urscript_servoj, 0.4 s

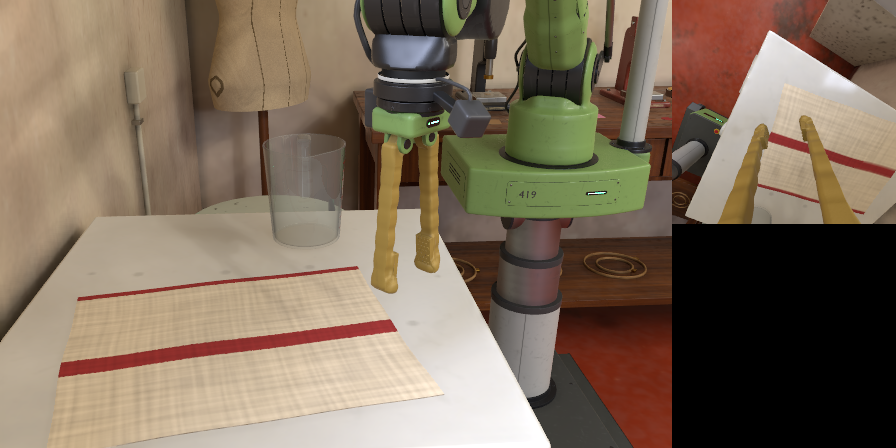R joints 29 44 110 0 90 -70, 816 -429 962, -1 0 -100, 66 -75 -1, 48. Torso joints 200. Camera 1413 -533 1244, -93 5 -37, 6 100 0
servoj([0.5105, 0.7670, 1.9192, 0.0073, 1.5641, -1.2293])
rq_move(127)
set_torso([0.200])

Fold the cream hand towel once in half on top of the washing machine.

servoj([0.5071, 0.7796, 1.9243, 0.0107, 1.5581, -1.2300])
